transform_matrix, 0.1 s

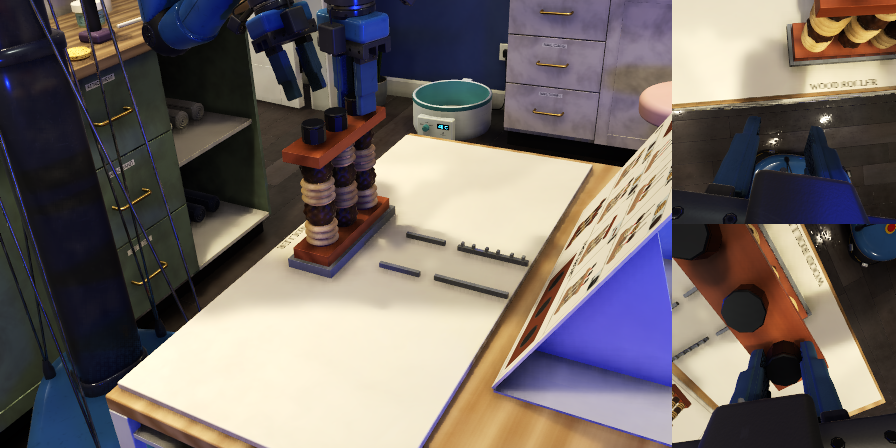R 594 183 203, -1 0 -100, -100 8 1, 30. L 445 218 182, 42 0 -91, 0 -100 0, 41. Base. Camera 1271 -483 559, -64 58 -50, 70 71 -7
right matrix: -0.084 -0.996 -0.005 0.594 -0.996 0.084 0.001 0.183 0.000 0.005 -1.000 0.203; gripper: 0.030
left matrix: 0.907 0.004 0.422 0.445 0.005 -1.000 0.001 0.218 0.422 0.001 -0.907 0.182; gripper: 0.041
base: 0.000 0.000 0.000

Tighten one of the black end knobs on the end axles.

right matrix: -0.513 -0.858 -0.005 0.594 -0.858 0.513 0.002 0.183 0.001 0.005 -1.000 0.203; gripper: 0.045
left matrix: 0.907 0.006 0.421 0.446 0.006 -1.000 0.003 0.218 0.421 0.000 -0.907 0.182
